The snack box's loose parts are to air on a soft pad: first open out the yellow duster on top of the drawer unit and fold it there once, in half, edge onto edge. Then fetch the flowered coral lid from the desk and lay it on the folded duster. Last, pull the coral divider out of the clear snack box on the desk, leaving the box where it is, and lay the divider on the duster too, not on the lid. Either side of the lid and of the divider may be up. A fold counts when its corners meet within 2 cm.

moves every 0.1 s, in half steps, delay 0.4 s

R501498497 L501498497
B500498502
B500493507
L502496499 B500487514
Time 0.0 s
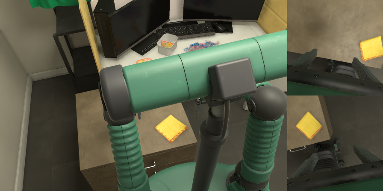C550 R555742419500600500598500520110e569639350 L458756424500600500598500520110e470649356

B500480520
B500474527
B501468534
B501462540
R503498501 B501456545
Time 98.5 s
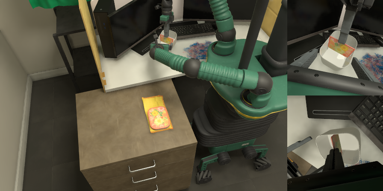C550 R515767598497598478547521586003e571659573 L508771586518546587598500480106e541716466

R500510500503500501500
R504510502506500498500
R507508503510500498500
R506508505516498499500
R508508509518498497500
R508506509519498496500
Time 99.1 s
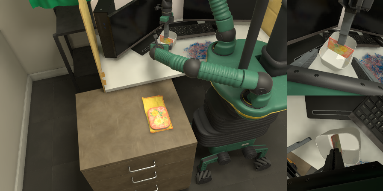C550 R515769599497598479546520586003e571660573 L508771586518546587598500480106e541716466

R508508509519498496500
R508508509518498497500
R506504505
hold
hold
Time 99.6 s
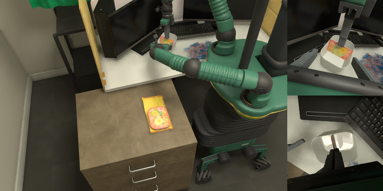C550 R516772601500600494546506589003e570658569 L508771586518546587598500480106e541716466

hold
R501502497 L503494505504502499497
R498504494 L507490510509502499490
R497506492 L509488513510502498496
R495506493500500500514 L510490515510502498500
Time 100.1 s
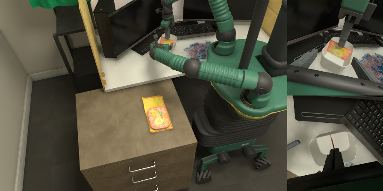C550 R517773602501600500545500589003e570658568 L508771586518546587598500480106e541716466

R498504494501500502507 L518496522510502498500
R501500497501500502512 L521500530513504498500
L522502531515504497500
L518502529513502498500
L513500518509502499500
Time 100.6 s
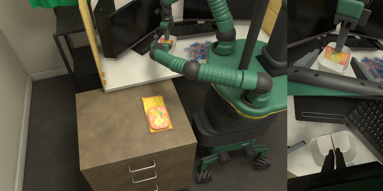C550 R516775601501600500545499589009e568659568 L511770590521538590597500477099e540721468

hold
hold
hold
R502504499 L499502498
R501514497500498500500 L497508499
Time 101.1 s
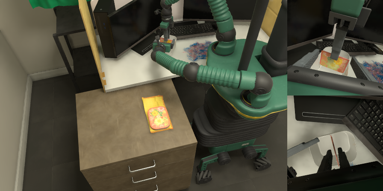C550 R515775601501600500545499589020e569658568 L514771596524529592597500475099e542729472

R499518498 L497512499
R501514497500498500500 L498512497
R501506497
hold
hold
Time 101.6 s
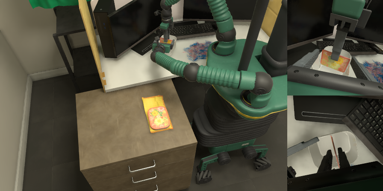C550 R515778601501600500544500590020e567659569 L513773596524529592597500475099e542730473

R503496501500500500480
hold
hold
hold
hold
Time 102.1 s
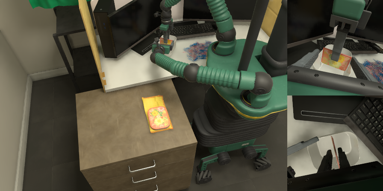C550 R515779601501600500544500590015e567660570 L513774596524529592597500475099e542731473

L502498499
hold
R502500499
hold
R502500499500500500500
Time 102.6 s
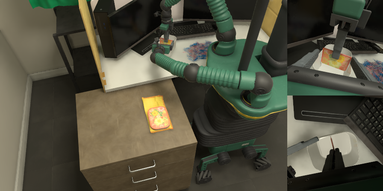C550 R515779601500600499544501590003e567660570 L513774596524529593597500475099e542731474

R503500501497500502500
R504500499491500504500
R503498498487500506500
R503496498487500506500
R502492496491500504500
R502488496497500502500
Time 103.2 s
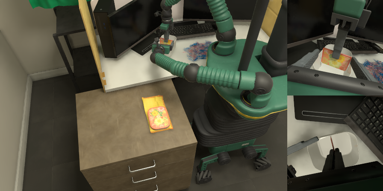C550 R515779601498600495544505590003e568660572 L513774596524529593597500475099e542731474

R502484499
R503482501
R503482501
R503480501
R504478499
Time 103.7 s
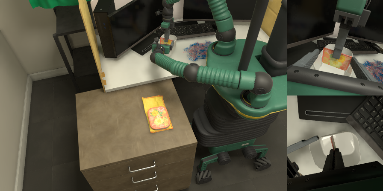C550 R515778600495599489543512589003e569660573 L513774596524529593597500475099e542731473

R504476499
R504478499
hold
hold
hold
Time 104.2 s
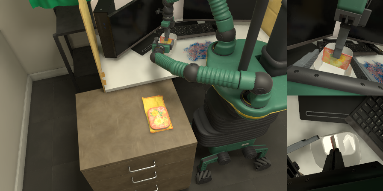C550 R515776601495599490544511589004e570659572 L513772596524527593597500475100e542731473

R503492501
R501498502
R501502502
R501504502e503508515 L502508496496500501500
R503506501
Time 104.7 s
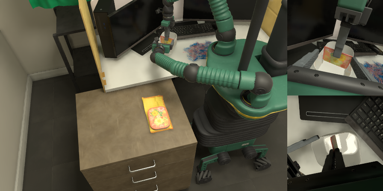C550 R516775601496599490544511589004e570659572 L513773596524527593597500475100e542731473

R503508501
hold
hold
hold
L505500497
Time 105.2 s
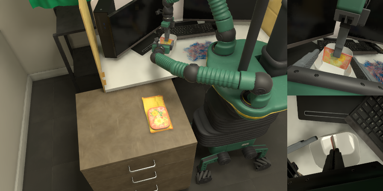C550 R516778602496599489543512589003e570661575 L513774596524529593597500475099e542731473

L505504497
L507508495
R501498497 L507510495
R501498497506500498500 L505510497
R499498496511500495500 L506510498
R498498494513500494500
